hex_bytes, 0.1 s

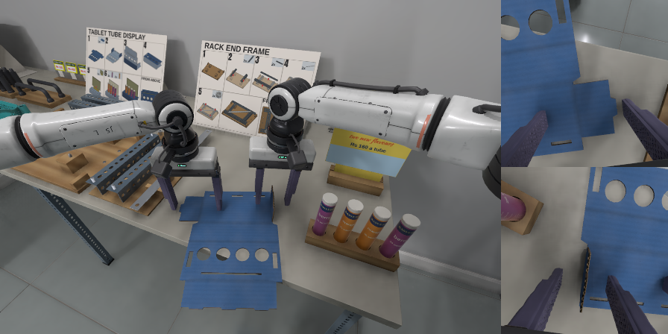R 55 431 366, -5 100 0, -100 -5 2, 60. L -137 455 367, 1 100 0, -100 1 2, 104. Base. Camera 472, 0 67 74, 100 0 0

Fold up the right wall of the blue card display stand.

8037E685E8357FF8008718007FF81683880180030C800800800
